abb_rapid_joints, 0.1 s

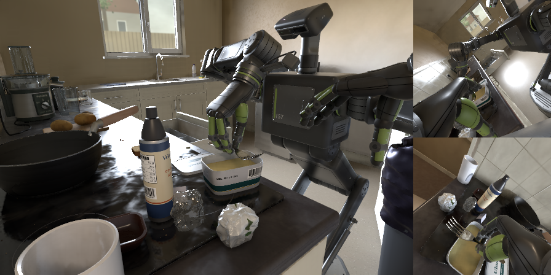R joints 112 -10 -90 64 -103 89 -98, 520 143 260, -4 4 -100, 99 -14 -4, 2, tips 15 38 124, 24 54 125, 7 55 125, -11 42 56, -22 42 51. L joints 85 55 -43 63 127 -114 -65, 451 342 316, 0 -32 -95, 12 94 -31, 96, tips 15 12 123, 21 -106 124, 4 -107 125, -13 -107 122, -28 -104 103. Torso joints 296. Camera 856 514 445, -56 -77 -31, -80 60 -2
T_ROB_R: MoveAbsJ [111.7,-10.2,-89.8,63.6,-103.2,89.4,-98.0], vmax, fine, tool0;
T_ROB_R: g_MoveTo 1.8;
T_ROB_R: Set_thumb [15.3,37.7,124.1];
T_ROB_R: Set_index [24.3,53.6,125.5];
T_ROB_R: Set_middle [6.7,55.3,124.7];
T_ROB_R: Set_ring [-10.5,42.4,56.1];
T_ROB_R: Set_little [-21.9,41.5,51.4];
T_ROB_L: MoveAbsJ [85.2,54.8,-42.8,62.6,127.4,-114.5,-65.2], vmax, fine, tool0;
T_ROB_L: g_MoveTo 96.0;
T_ROB_L: Set_thumb [15.2,12.2,122.7];
T_ROB_L: Set_index [21.0,-105.6,124.2];
T_ROB_L: Set_middle [4.2,-106.7,124.9];
T_ROB_L: Set_ring [-12.6,-106.9,122.0];
T_ROB_L: Set_little [-28.0,-103.5,102.7];
Set_torso [296.1];

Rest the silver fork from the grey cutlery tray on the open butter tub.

T_ROB_R: MoveAbsJ [111.3,-10.2,-90.1,63.8,-103.5,89.1,-97.7], vmax, fine, tool0;
T_ROB_R: g_MoveTo 0.0;
T_ROB_R: Set_thumb [17.2,51.8,119.0];
T_ROB_R: Set_index [22.5,47.0,123.0];
T_ROB_R: Set_middle [6.2,49.3,122.1];
T_ROB_R: Set_ring [-10.3,42.3,56.2];
T_ROB_R: Set_little [-21.2,40.7,52.1];
T_ROB_L: Set_thumb [15.2,12.1,122.7];
T_ROB_L: Set_index [21.0,-106.3,123.6];
T_ROB_L: Set_middle [4.4,-106.8,124.8];
T_ROB_L: Set_ring [-12.6,-106.8,122.0];
T_ROB_L: Set_little [-28.3,-104.7,101.8];
